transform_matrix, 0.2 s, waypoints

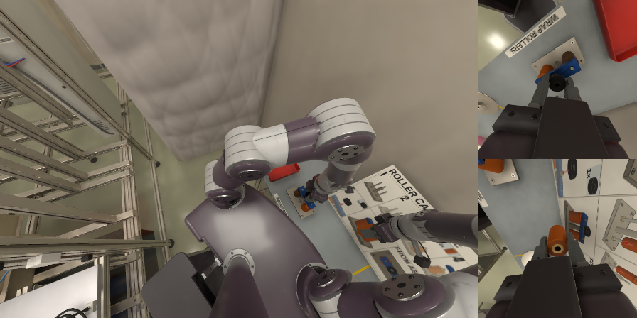R 367 -266 1034, 0 0 -100, 93 -37 0, 38. L 330 -36 1003, 0 0 -100, 90 43 0, 33. Base. Camera -13 43 1687, 31 34 -89, 73 -69 0
right matrix: 0.368 0.930 0.000 0.367 0.930 -0.368 0.001 -0.266 0.001 -0.001 -1.000 1.034; gripper: 0.038
left matrix: -0.430 0.903 -0.004 0.330 0.903 0.430 -0.003 -0.036 -0.001 -0.005 -1.000 1.003; gripper: 0.033
base: 0.000 0.000 0.000

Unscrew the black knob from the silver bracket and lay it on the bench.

right matrix: 0.371 0.929 0.001 0.367 0.929 -0.371 0.000 -0.266 0.001 0.001 -1.000 1.034; gripper: 0.024
left matrix: -0.325 0.946 -0.005 0.344 0.946 0.325 -0.002 -0.036 0.000 -0.005 -1.000 1.023; gripper: 0.020
base: 0.000 0.000 0.001
